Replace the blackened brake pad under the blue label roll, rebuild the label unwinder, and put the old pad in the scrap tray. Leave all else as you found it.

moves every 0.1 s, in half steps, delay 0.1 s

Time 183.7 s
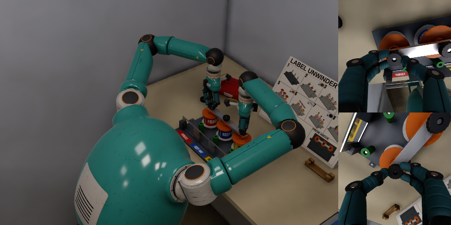C538 R561781576500600500538500593019t500481644i512517645m488518646e584724504 L535779618499600500525500403019t500520645i512483646m488483646e469727652

R500500500499618502500t500525489i500482493e492478498 L502498501498618499500e502504501
R500500500499620502500 L504498501498620499500t500480491
R500498500499620502500 L502498501499620498500
R500500500499618502500t500524489m500482493e490476499 L504500501501620498500
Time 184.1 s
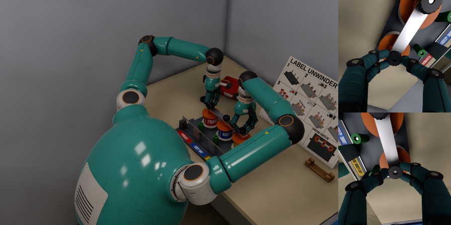C538 R561781577500600500596500529019t500481645i512517646m488517646e583719504 L535779618499600499440499420020t500520645i512483646m488483646e469729653

R501500498499618502500t500522491i500484494m500484494 L504498499500618500500t500482493i500514495m500513495e504506501
R501500498500618500500t500510497i500493498m500493498 L502498499500618500500t500491497i500506498m500506498
R501500498499618502500t500499500i500501500m500501500 L502500499498618499500t500500499i500499500m500499500
R499500498499584502500t500499500i500502500m500502500 L502498499498584499500t500501500i500498500m500498500
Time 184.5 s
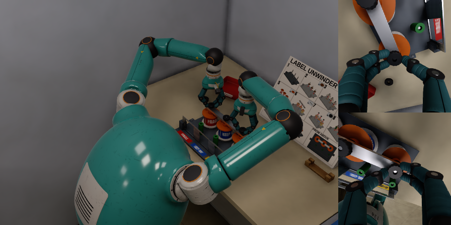C538 R562781577500600500583500444020t500480645i512517646m488517646e580714504 L535780619500600500400500495020t500521645i512483646m488484646e470731653

R499500498500536500500t500498499i500503500m500503500 L501500498500536500500t500502500i500497500m500497500
Rt500498499i500504500m500504500 L501500498t500503500i500496500m500496500
Rt500496499i500505500m500505500 Lt500504500i500494500m500494500
Rt500496500 Lt500504500m500494500
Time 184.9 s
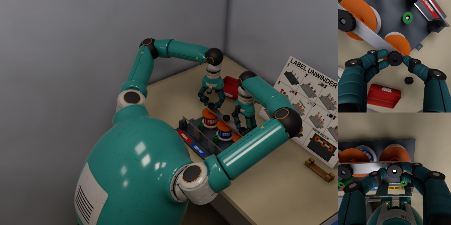C538 R561781576500600500556500417027t500477645i512521646m488521646e580713504 L535779618500600500406500533027t500524645i512480646m488481646e470733654

R500500500500478500500m500503501 L500500500500478500500t500502500
R500500500500432500500t500499501e504510501 L500500500500432500500t500500501e500488500
R502500501500396500500i500501501 L500500500500396500500t500499500
R502500501501382498500 L500498500500382500500i500499500
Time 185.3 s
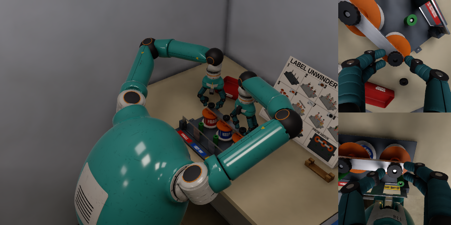C538 R561781576500600500573500432034t500473645i512525646m488525646e580714504 L535780618500600500401500511035t500527645i512475646m488475646e470732653

R502500501501380498500e510522501 L500500500500380500500e497488497
R501500498501382498500 L499500502500380500500
R501500498501382498500 L498500499500380500500
R500502500500380500500e508522502 L498500499500382500500e497488497
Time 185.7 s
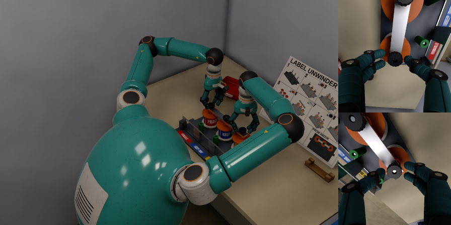C538 R562781576500600500599500514035t500474646i512525647m488525647e583719504 L535779618500600500429500430034t500526645i512474646m488475646e469729653

R500500500498382499500 L500500500502382501500
R500500500501382498500 L500500500502380501500
R500500500501380498500e506518502 L500500500500380500500
R500500500501380498500 L500500500500382500500
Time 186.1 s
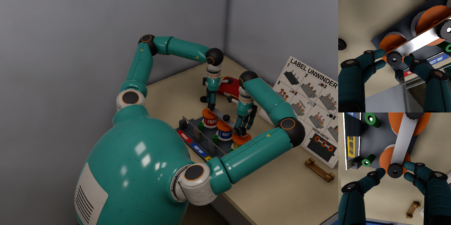C538 R562781576500600500552500585035t500474646i512525647m488525647e584724504 L535779618500600500510500400034t500526645i512474646m488475646e469727653

R502500501501382498500 L500500500500382500500
R500502500500382500500e503516503 L500502500500382500500e499488496
R500500500500382500500 L500498500502380501500
R500498500501382498500 L500498500502380501500
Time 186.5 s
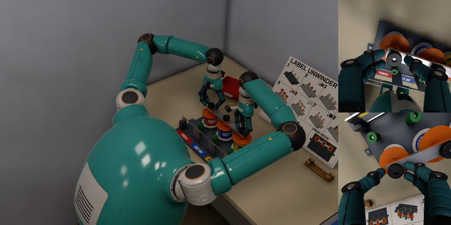C538 R562782576500600500466500594035t500474646i512525647m488525647e585727504 L535780618500600499583500445034t500526645i512474646m488475646e469725652

R500500500501382498500 L500500500500382500500
R500502500501380498500e501512502 L500500500500380500500e495486496
R500502500501382498500 L499500502502382501500
R501500498501380498500 L500500500502380501500
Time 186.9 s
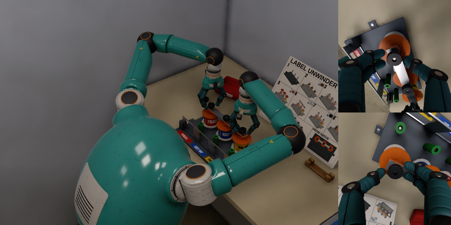C538 R562782576500600500406499533035t500474646i512525647m488525647e586731505 L535779618500600499595500530034t500526645i512474646m488475646e468723651

R501500498498382499500e501512504 L500500500500382500500
R502500501499382498500 L500500500500382500500
R500500500501382498500t500505500i500494500m500495500 L500500500502380501500t500496500i500504500m500504500e499486496
R498500499500382500500 L500500500502382501500
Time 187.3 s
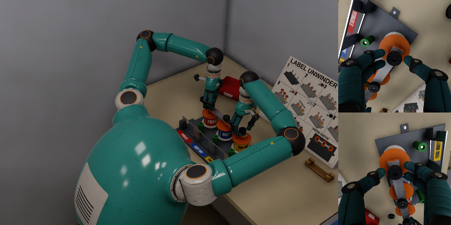C538 R562781576500600500415500448035t500474646i512525647m488525647e586734506 L535779618500600499537500593034t500526645i512474646m488475646e468721651

R500500500500382500500t500505500i500494500m500495500 L500498500500382500500t500496500i500504500
R500502500500380500500t500501500i500499500m500499500e501508502 L500502500500380500500t500496500i500504500m500504500e499488496
R498500499501426498500t500509497i500494498m500494498 L500500500500426500500t500498500i500504500
R498498499500518500500t500520492i500487495m500487495 L499498498500520500500t500501500i500504500m500504500
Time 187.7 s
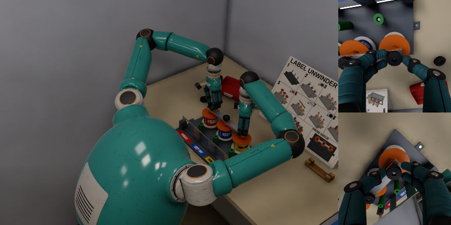C538 R562782576499600500487500401026t500477646i512520647m488520647e587737506 L535780619500600499451500587026t500522645i512479646m488479646e468719650

R498500499499590502500t500529486i500479491m500480492 L501500498500590500500t500487495i500509497m500508497
R499500498500616500500t500528486i500483493m500481492e499486498 L500500500500616500500t500473488i500518493m500517493
R499498498500620500500t500528487i500483493m500479492 L500500500498618499500t500464480i500525488m500524489
R499498498500622500500t500527488 L498500499498620499500t500468482i500524489m500523490
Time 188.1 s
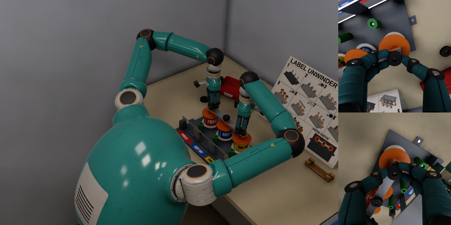C538 R562782577500600500447500415019t500480645i512514645m488518646e586735506 L535780619500600500493500600020t500520645i512482646m488483645e468720650

R498498499499622502500e499484496 L499498498500620500500t500469483e501506502
R498498499500620500500t500525488i500484494 L499498498500618500500t500471485i500523490m500522491
R500498500500618500500 L499498498500618500500t500472486m500521491
R500498500500618500500t500523489i500485494m500480492e499484496 L498498499500620500500i500522491e501506502
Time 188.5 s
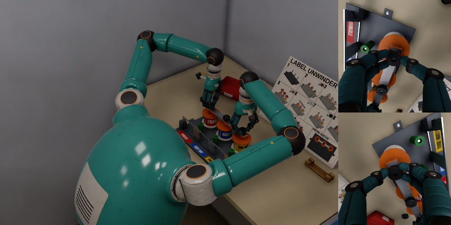C538 R562782576500600500401500489019t500481645i512515645m488519646e586732505 L535780619500600500573500569019t500519644i512482646m488483645e468722651

R500498500500620500500t500522490 L498500499500620500500t500473487i500521491m500520492
R502498501500620500500t500521491i500485494m500481493 L498500499500620500500
R502498501500618500500i500486494e497482495 L498498501500618500500e497508503
R504498501500620500500 L498498501500618500500t500474487
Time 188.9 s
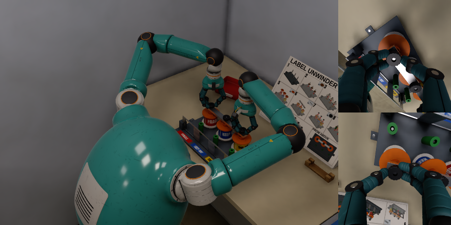C538 R561782576499600500429500570019t500481645i512515645m488519646e586730505 L535780618500600500599500486019t500519644i512482646m488483645e469725652

R504498501500620500500m500482493e495476496 L498500501500620500500
R504498501500620500500t500520491 L499500502499620502500t500474488i500520492m500519493
R504498499500620500500 L499500502499620502500
R504498499499620502500e495480496 L501500502498620499500e502506501
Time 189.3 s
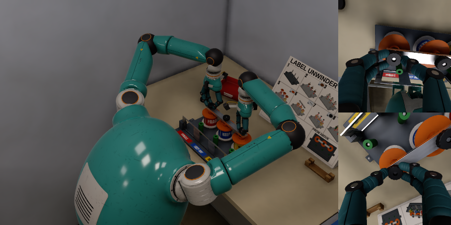C538 R561782577500600500509500600020t500481645i512515645m488519646e585725505 L535780618500600500552500415019t500519644i512482646m488483645e469727652

R505498497499620502500 L501500502498620499500t500475488i500519492m500518492
R505498497500620500500 L501500502500618500500t500476489m500518493
R505498497498620501500e492478500 L501500502500618500500i500518493m500517493
R503498497498620501500 L502500501498620499500e502506501
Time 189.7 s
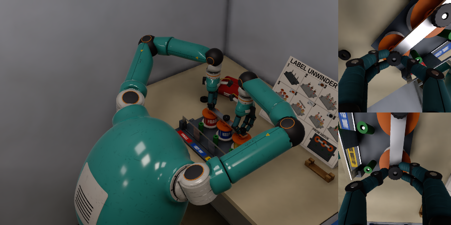C538 R561782577500600501583500556020t500481645i512516645m488519646e584722504 L535780618500600500466500406019t500519645i512483646m488483645e469729653

R504498495498620501500 L502500501498618499500
R502498494499618502500 L504498501498618499500
R502498494499620502500t500512496i500492497m500490497e491476495 L502500499500620500500t500486495i500510497m500509497e503508503
R500498494499620502500t500501500i500499500m500499500 L502500499501620498500t500499500i500501500m500501500
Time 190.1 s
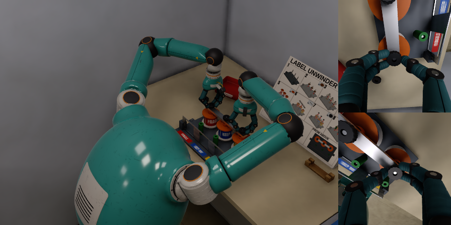C538 R562782577500600500596500470020t500480645i512515645m488519646e582717504 L535780619499600499406499467019t500519645i512483646m488483645e470731653

R497498495498598501500t500499500i500501500m500501500 L502500499498598499500t500501500i500499500m500499500
R497500495498550501500t500498499i500503500m500503500e492484500 L502500499500550500500t500502500i500497500m500497500
R497500497500514500500t500498499i500504500m500504500 L501500498500514500500t500502499i500496500m500496500
Rt500497499i500504500m500504500 Lt500502499i500496500m500496500
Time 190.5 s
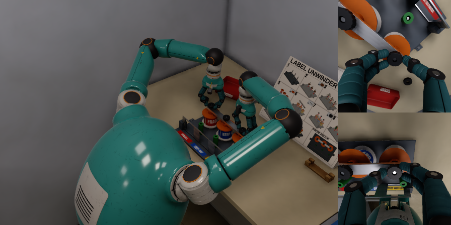C538 R562782577500600500557500418025t500477646i512517646m488520646e580713504 L535780619500600500405500532024t500523645i512481646m488482646e470732654

Ri500503500 Lt500502499m500497500
R500500500500480500500t500499500i500503500 L502500501500482500500
R500500500500436500500i500503500m500501500 L502500501500436500500t500501500i500498500m500497500e499490498
R500500500500398500500i500503500m500501500 L500500500502398501500t500501501m500497501
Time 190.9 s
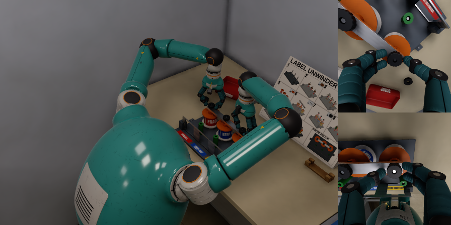C538 R562782576500600500561500420031t500474645i512521646m488524646e580713504 L535780618500600499404500528030t500525644i512478646m488478646e470732654

R502500499501384498500t500499501i500503501 L498498499502382501500i500498501
R502500501501382498500e508520500 L498498499500380500500e496488499
R500500500501382498500m500501500 L499500502500382500500
R498500499500382500500 L499500502500382500500i500499500
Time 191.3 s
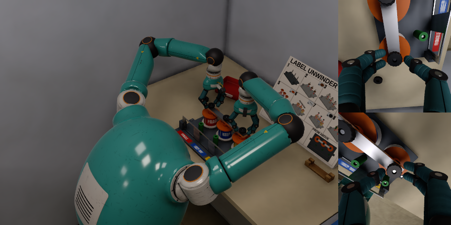C538 R562782576500600500599500489034t500474645i512525647m488524646e582718504 L535780618500600500414499449034t500526645i512475647m488475647e470730653

R500500500500382500500e508520502 L500500500502380501500e497486497
R502500501501380498500 L500500500502380501500t500501500
R500500500501380498500 L500500500502382499500
R501502498501382498500e508520502 L500502500500382500500
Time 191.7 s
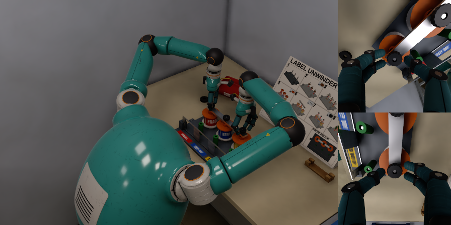C538 R562781577500600500571500571035t500473646i512525647m488525646e584722504 L535779618500600500486500401034t500526645i512475647m488475647e469727653

R500500500501382498500 L500498500500380500500
R500500500501382498500 L500498500502380501500e497486497
R500500500500382500500e504514501 L500500500502382501500
R502500501498382499500 L500500500500382500500
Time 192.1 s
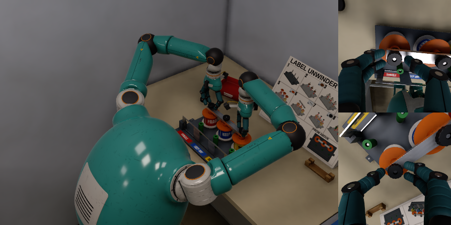C538 R561782576500600501490499600035t500473646i512525647m488525646e585727504 L535780618500600500568500427035t500527645i512474647m488475647e469726652

R500500500501382498500 L500500500500382500500
R500500500501380498500e503514503 L500500500502382501500e499488498
R500500500501380498500 L500500500502380501500
R500500500501382498500 L500500500502380501500
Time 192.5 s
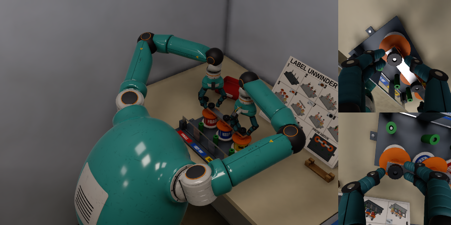C538 R562782576500600500417500555035t500473646i512525647m488525646e586730505 L535780618500600499600500506035t500527645i512474647m488475647e468724652

R501502498500382500500e501514502 L500500500500380500500e495488496
R500500500500380500500 L500500500501380498500
R500500500501380498500 L500500500502380501500
R500500500501382498500t500506500i500495500m500496500e502512501 L500500500502382501500t500495500i500505500m500505500
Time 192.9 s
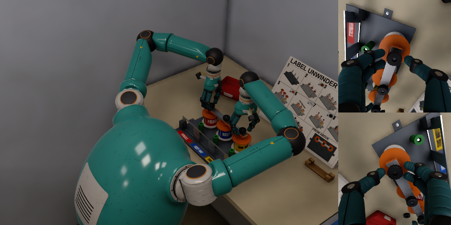C538 R562782576499600500405499470035t500473646i512525647m488525646e586734505 L535780618500600499558500582035t500527645i512474647m488475647e468721651

R500500500501382498500 L500500500500382500500
R500500500501382498500t500506500i500494500m500496501 L500500500500382500500t500495500i500505500m500505500e497486495
R500500500501382498500t500500499i500495500m500496501 L500500500500382500500t500495500i500505500m500505500
R498500499500416500500t500502499i500499500m500498500e499502502 L500498500500418500500t500493498i500506498m500505498
